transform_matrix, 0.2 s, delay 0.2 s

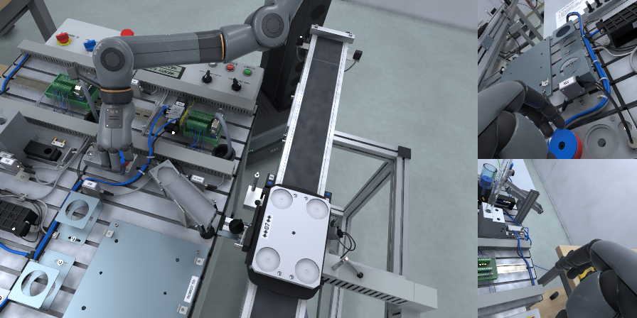R 606 3 1134, 0 0 -100, 100 0 0, 96, tips 17 -13 122, 29 106 124, 6 107 125, -18 107 121. L 705 418 842, 0 0 -100, -47 -88 0, 44, tips 17 -16 123, 26 -77 125, 6 -77 124, -13 -41 66. Camera 711 878 1514, -31 -42 -85, -87 49 8
right matrix: -0.001 1.000 0.000 0.606 1.000 0.001 0.000 0.003 0.000 0.000 -1.000 1.134; gripper: 0.096; thumb: 0.017 -0.013 0.122; index: 0.029 0.106 0.124; middle: 0.006 0.107 0.125; ring: -0.018 0.107 0.121
left matrix: 0.884 -0.468 -0.004 0.705 -0.468 -0.884 -0.003 0.418 -0.002 0.004 -1.000 0.842; gripper: 0.044; thumb: 0.017 -0.016 0.123; index: 0.026 -0.077 0.125; middle: 0.006 -0.077 0.124; ring: -0.013 -0.041 0.066

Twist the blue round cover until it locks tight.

right matrix: -0.002 1.000 -0.001 0.606 1.000 0.002 0.000 0.003 0.000 -0.001 -1.000 1.134
left matrix: 0.883 -0.469 -0.004 0.706 -0.469 -0.883 -0.002 0.417 -0.003 0.004 -1.000 0.844; gripper: 0.038; thumb: 0.017 -0.021 0.123; index: 0.026 -0.074 0.125; middle: 0.006 -0.075 0.124
